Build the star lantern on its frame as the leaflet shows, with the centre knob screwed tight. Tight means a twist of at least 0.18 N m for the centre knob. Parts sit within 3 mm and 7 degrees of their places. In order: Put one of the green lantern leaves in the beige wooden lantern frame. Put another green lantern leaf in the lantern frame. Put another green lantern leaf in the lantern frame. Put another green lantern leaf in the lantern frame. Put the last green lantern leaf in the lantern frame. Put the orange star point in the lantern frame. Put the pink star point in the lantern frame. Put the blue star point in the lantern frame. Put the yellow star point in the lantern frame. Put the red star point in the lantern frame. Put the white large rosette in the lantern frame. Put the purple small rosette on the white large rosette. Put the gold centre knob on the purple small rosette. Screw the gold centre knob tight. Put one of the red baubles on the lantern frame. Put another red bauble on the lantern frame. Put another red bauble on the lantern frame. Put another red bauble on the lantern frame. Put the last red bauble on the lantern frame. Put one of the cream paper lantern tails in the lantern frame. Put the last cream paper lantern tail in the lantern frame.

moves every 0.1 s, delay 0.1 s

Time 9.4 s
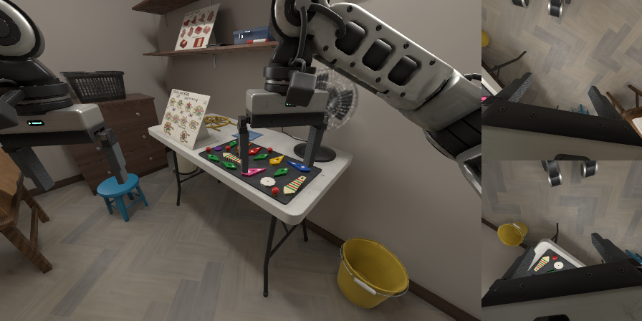C530 R521544316500600500401500485110e585521305 L436549310500600500401500485110e390526264 E491529

hold
E500510
E500535
E500568
E500598
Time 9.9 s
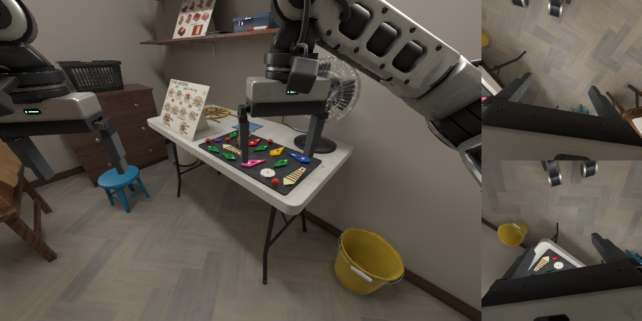C537 R521541317500600500401500485110e585518305 L436546310500600500401500485110e390523265 E491536

E500613
E500611
E500590
E500556
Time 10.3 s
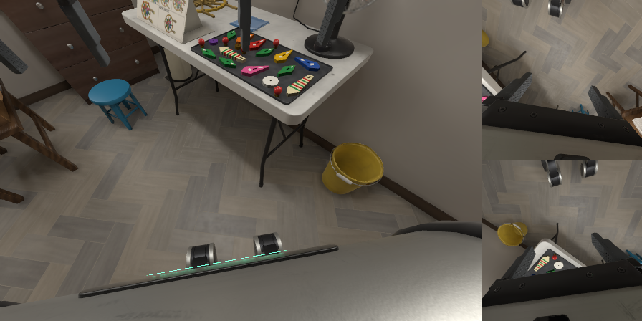C566 R521531322500600500401500485110e585508311 L437535316500600500401500485110e390512271 E491565

hold
hold
hold
hold
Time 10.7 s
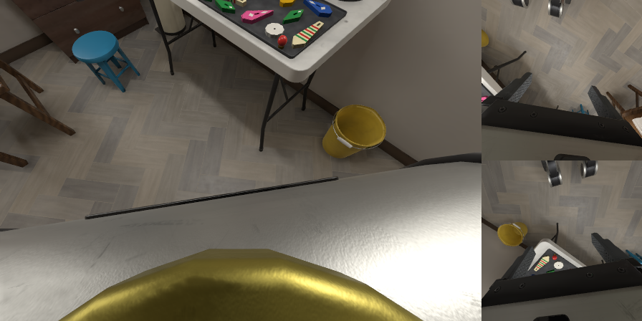C569 R521530323500600500401500485110e585507312 L437534317500600500401500485110e390511272 E491569

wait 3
R500496500e500496500 L500496500e500496500
R500490500e500490500 L500490500e500490500
R500484500e500484500 L500484500e500484500
R500479500e500480500 L500479500e500480500
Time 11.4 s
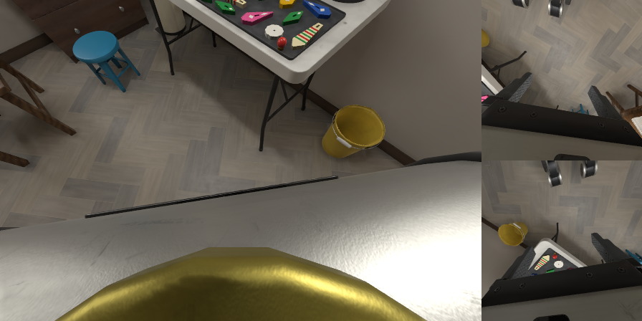C569 R521529324500600500401500485110e585507312 L437534317500600500401500485110e390511272 E491569

R500474500e499476500 L500474500e501477501
R500474500e499476500 L500474500e501476501
R500476500e499477500 L500476500e500477500
R500479500e500479500 L500479500e500478500
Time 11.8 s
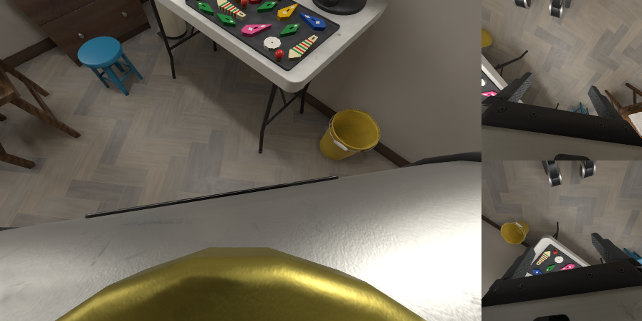C569 R521528324500600500401500485110e584506312 L437533318500600500401500485110e391511272 E491569

R500479500e500479500 L500479500e500479500
R500479500e500479500 L500479500e500479500
R500479500e500479500 L500479500e500479500
R500479500e500479500 L500480500e500479500
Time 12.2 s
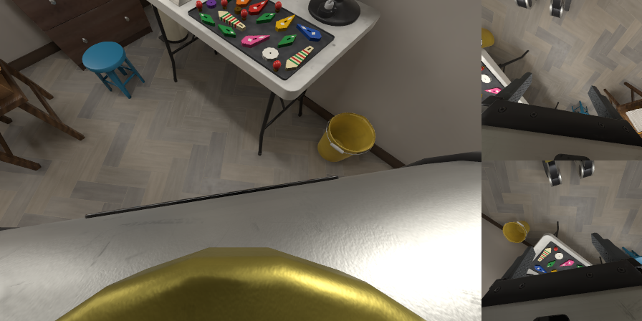C569 R521528323500600500401500485110e584506312 L437533317500600500401500485110e391510272 E491569

R500480500e500479500 L500480500e500479500
R500480500e500479500 L500480500e500480500
R500482500e501481500 L500482500e499481499
R500487500e502484500 L500487500e498483499
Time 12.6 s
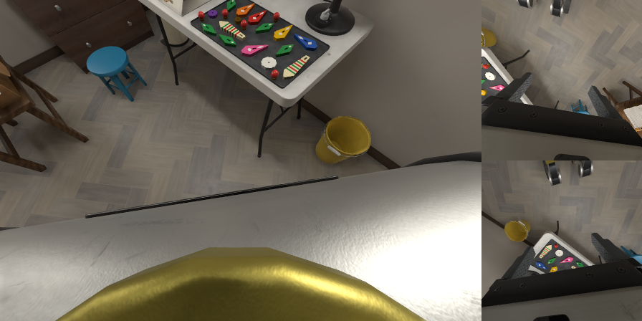C569 R521529323500600500401500485110e584507312 L437533317500600500401500485110e391512272 E491569

R500494500 L500494500
L500498500
hold
hold
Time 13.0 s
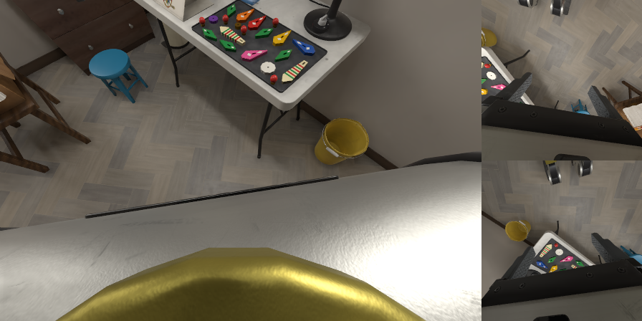C569 R521530323500600500401500485110e585507312 L437534317500600500401500485110e390511272 E491569

hold
hold
E505488
L500500500 E514463
E525435
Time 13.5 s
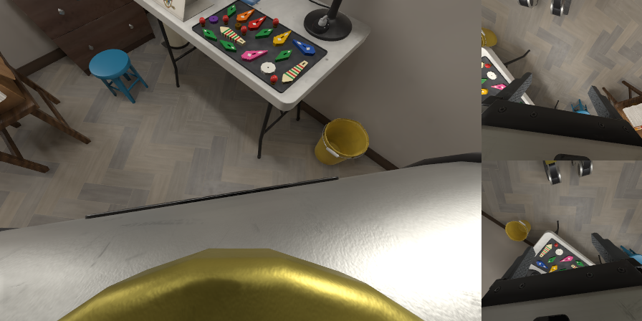C566 R523530322500600500401500487110e586508310 L438535318500600500401500487110e391512273 E492566

E532418
E530424
E520449
hold
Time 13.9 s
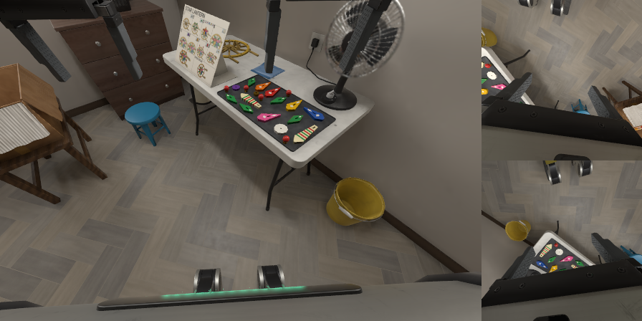C548 R534536315500600500400500499110e595514295 L449541321500600500400500499110e397518283 E499548

hold
hold
hold
hold
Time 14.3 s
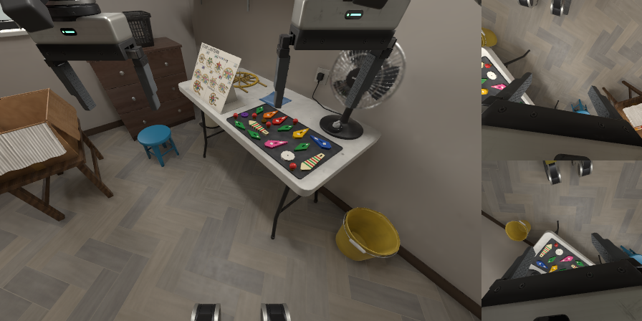C546 R535537314500600500400500500110e596514293 L450542321500600500400500500110e398519283 E500546

hold
B500500501
B500500510
B500500525
L499500500 B500500542
R498500500 L498500500 B500500555
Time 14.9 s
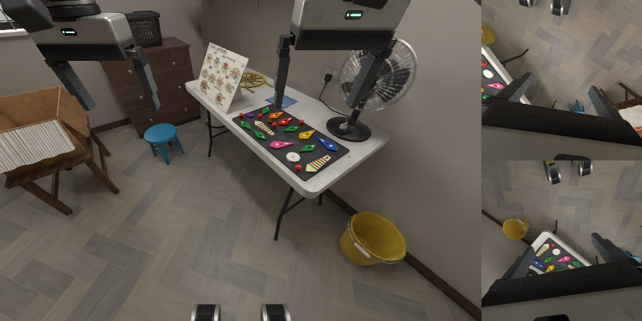C546 R535537314500600500400500500110e596514293 L450542321500600500400500500110e398519283 E500546

B500500563
L499500499 B500500564
B500500559
B500500549
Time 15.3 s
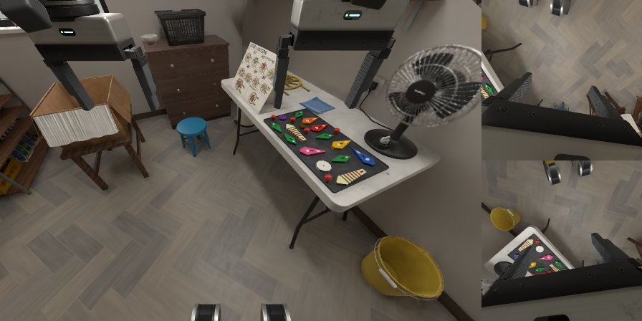C546 R534537314500600500400500500110e597514292 L450542321500600500400500500110e399519285 E500546

L501500500 B500500535
B500500517
R501500500 L502500501 B502500504
R502500500 B507500499
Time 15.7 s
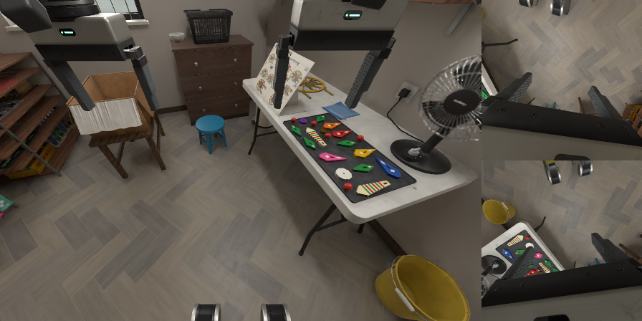C546 R535537314500600500400500500110e596514293 L450542321500600500400500500110e397519283 E500546

B514500499
B520500500
B527500500
B533500501
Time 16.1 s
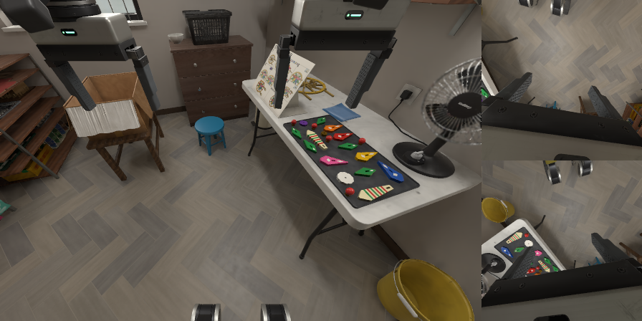C546 R535537314500600500400500500110e596515292 L450542321500600500400500500110e398519282 E500546

B539500501
B544500501
B548500500
B553500500
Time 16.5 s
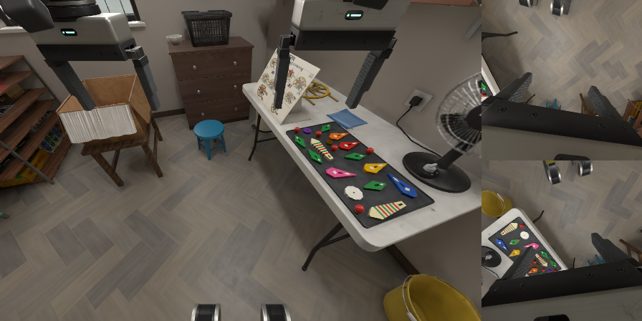C546 R535537314500600500400500500110e596514290 L450542321500600500400500500110e398519281 E500546

B558500501
B561500501
B564500501
B567500501
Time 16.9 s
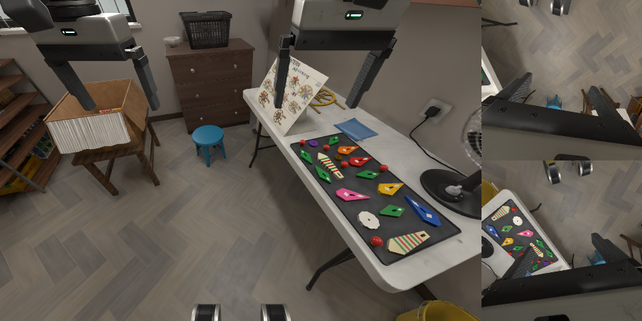C546 R535537314500600500400500500110e596515290 L450542321500600500400500500110e398519280 E500546

B570500501
B571500500
B572500500
B573500501
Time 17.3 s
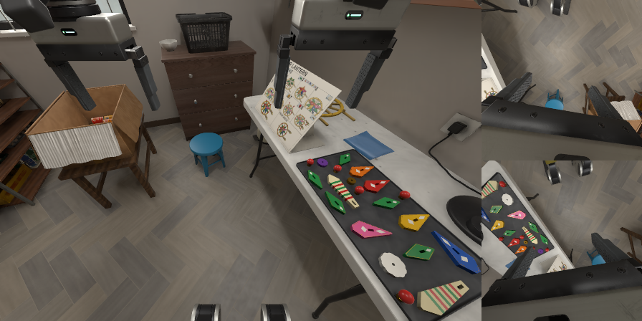C546 R535537314500600500400500500110e596514289 L450542321500600500400500500110e398519280 E500546

B573500501
B572500501
B570500501
B568500501
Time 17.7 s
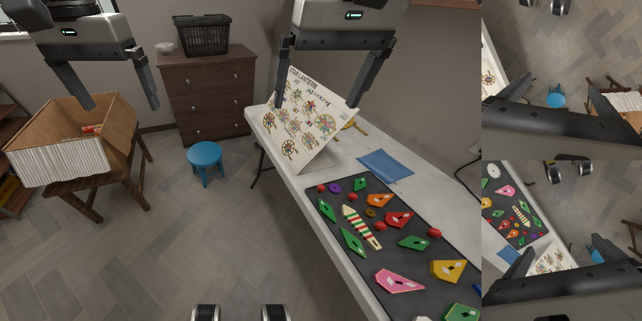C546 R535537314500600500400500500110e596514293 L450542321500600500400500500110e398519283 E500546

B566500501
B563500500
B559500500
B555500501
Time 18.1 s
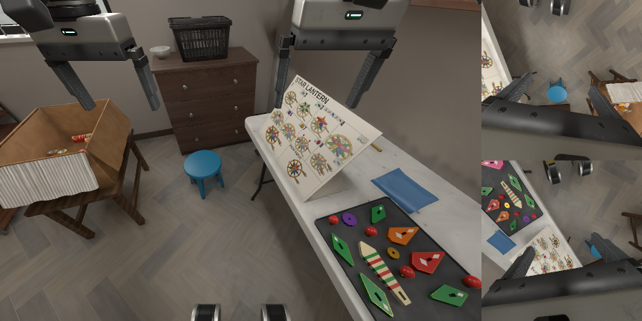C546 R535537314500600500400500500110e596514290 L450542321500600500400500500110e398519280 E500546

B551500501
B546500500
B541500500
B535500501
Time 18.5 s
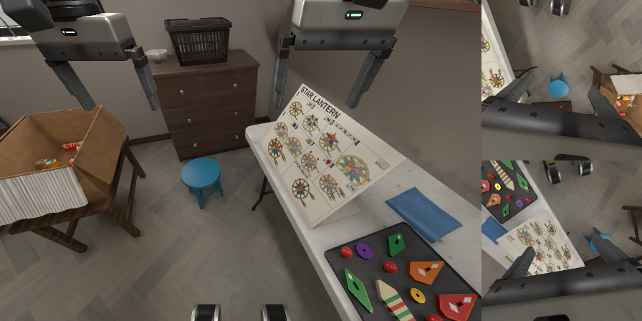C546 R535537314500600500400500500110e596514291 L450542321500600500400500500110e398519281 E500546

B529500501
B523500500
B517500500
B510500500
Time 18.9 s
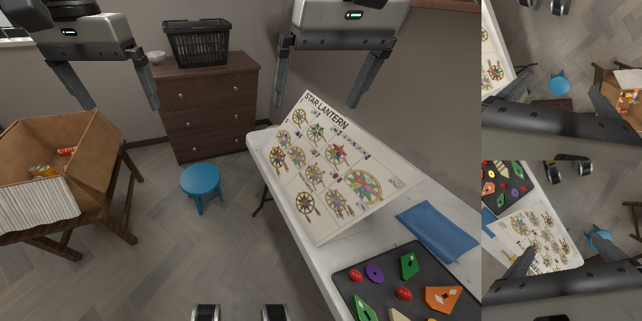C546 R535537314500600500400500500110e596514292 L450542321500600500400500500110e398519283 E500546

B504500500
hold
B501500500
B503500500
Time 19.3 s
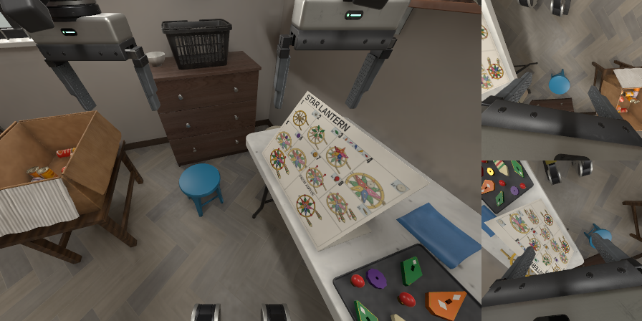C546 R535537314500600500400500500110e596515293 L450542321500600500400500500110e398519284 E500546

B504500500
B504500500
B505500500
B506500500
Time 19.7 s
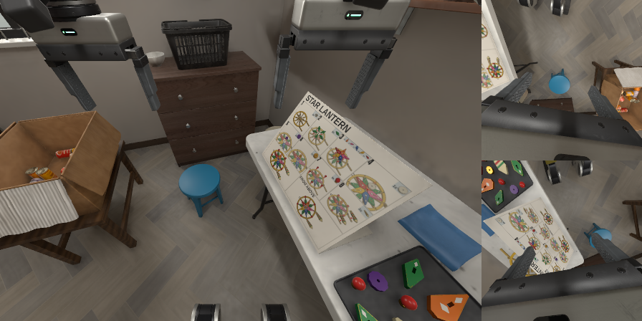C546 R535537314500600500400500500110e596515293 L450542321500600500400500500110e398519284 E500546

B507500500
B508500500
B508500500
B508500500
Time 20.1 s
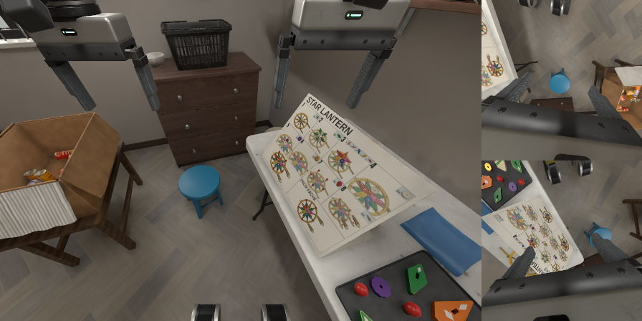C546 R535537314500600500400500500110e596514293 L450542321500600500400500500110e398519283 E500546

B509500500
B510500500
B510500500
B510500500
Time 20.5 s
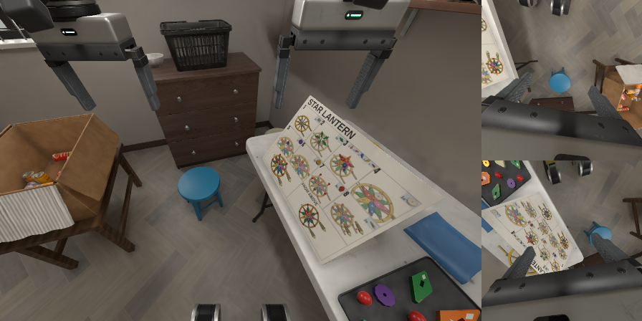C546 R535537314500600500400500500110e596514293 L450542321500600500400500500110e398519283 E500546

B510500501
B511500501
B511500500
B511500500
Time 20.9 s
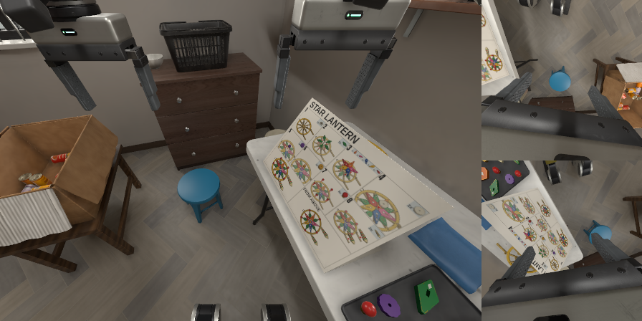C546 R535537314500600500400500500110e596514293 L450542321500600500400500500110e398519283 E500546

B510500500
B510500500
B510500500
B510500500
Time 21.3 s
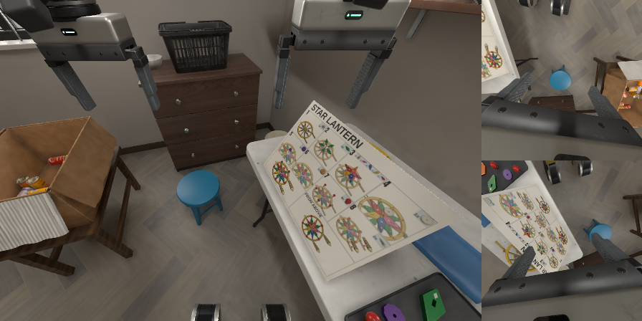C546 R535537314500600500400500500110e596514293 L450542321500600500400500500110e398519283 E500546

B509500500
B509500500
B509500500
B508500500
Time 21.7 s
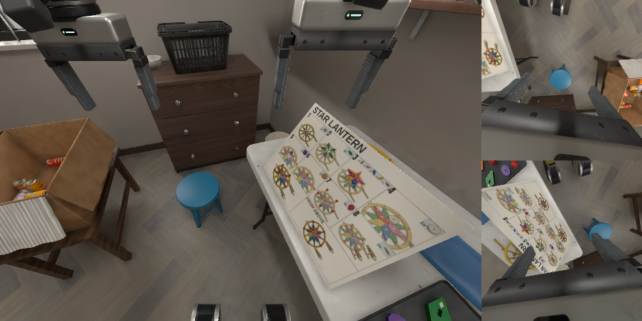C546 R535537314500600500400500500110e596514293 L450542321500600500400500500110e398519283 E500546

B507500500
B506500500
B505500500
B505500500
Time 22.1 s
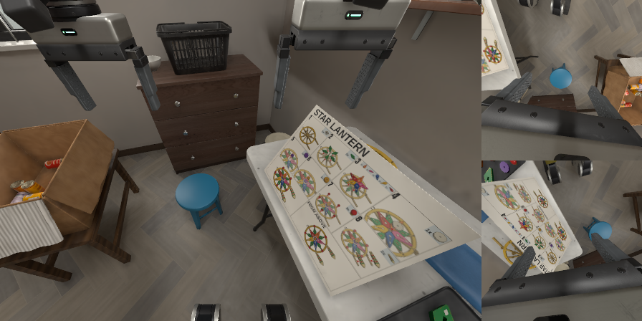C546 R535537314500600500400500500110e596514293 L450542321500600500400500500110e398519283 E500546

B504500500
B503500500
B502500500
hold
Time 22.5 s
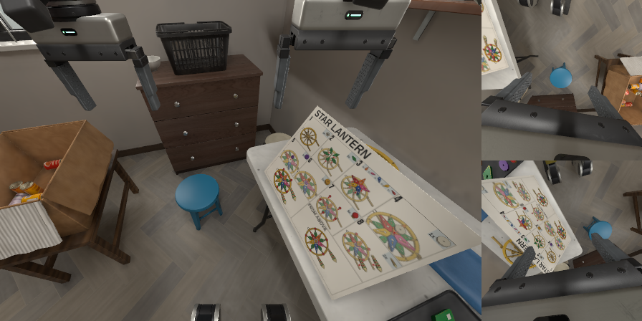C546 R535537314500600500400500500110e596514293 L450542321500600500400500500110e398519284 E500546

hold
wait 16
B500500499
B500500496
B500500493
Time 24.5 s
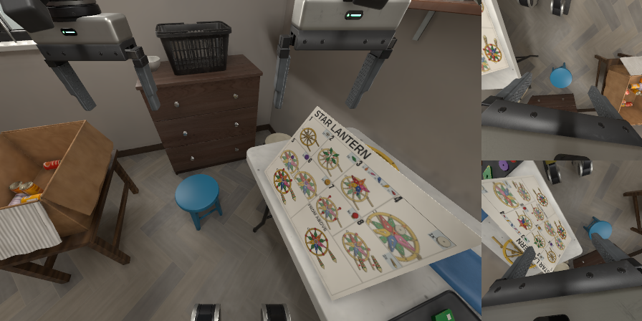C546 R535537314500600500400500500110e596514293 L450542321500600500400500500110e398519283 E500546

B500500494
hold
hold
hold
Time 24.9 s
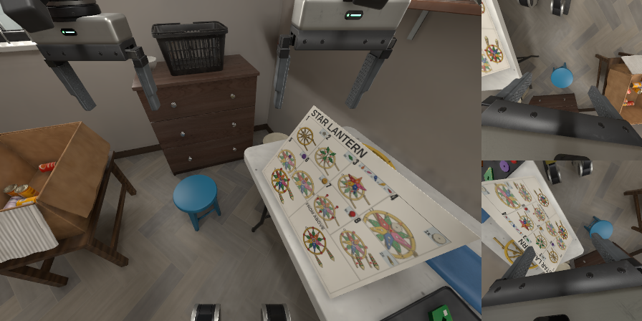C546 R535537314500600500400500500110e596514293 L450542321500600500400500500110e398519283 E500546

hold
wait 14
B494500500
B481500500
B465500500
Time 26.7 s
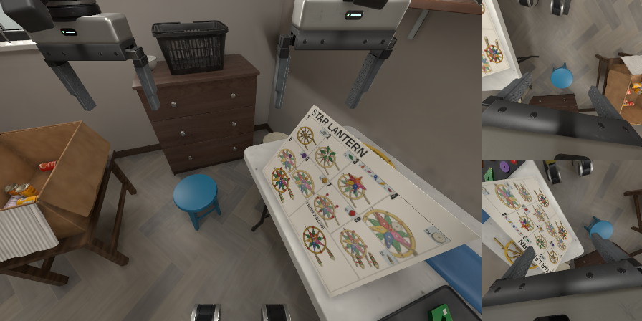C546 R535537314500600500400500500110e596514294 L450542321500600500400500500110e398519285 E500546

B453500501
B448500501
B450500501
B459500500
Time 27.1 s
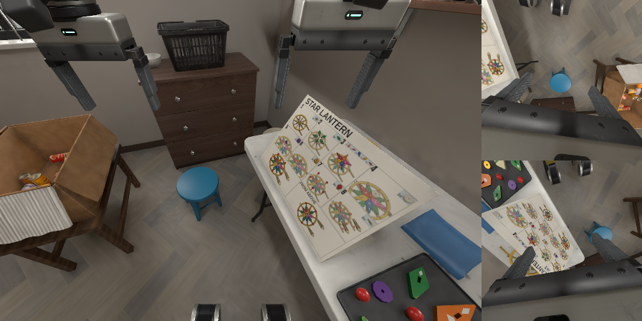C546 R535537314500600500400500500110e596515296 L450542321500600500400500500110e398519286 E500546

B474500500
B490500499
B500500496
B502500490
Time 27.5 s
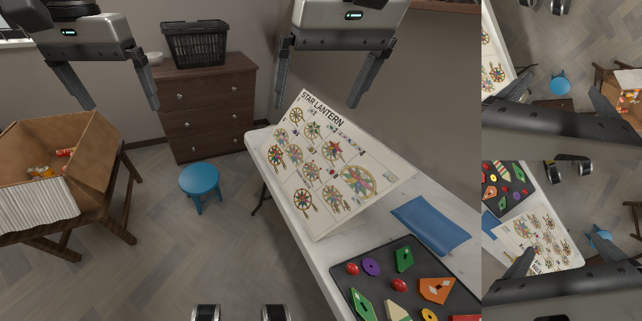C546 R535537314500600500400500500110e596514293 L450542321500600500400500500110e398519283 E500546

B501500483
B500500475
L501500500 B500500468
B500500462
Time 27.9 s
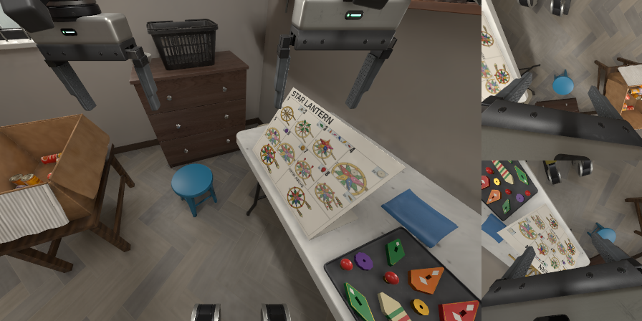C546 R535537314500600500400500500110e595514294 L450542321500600500400500500110e397519282 E500546

R501500500 B499500456
B499500450
B500500445
L501500501 B500500440
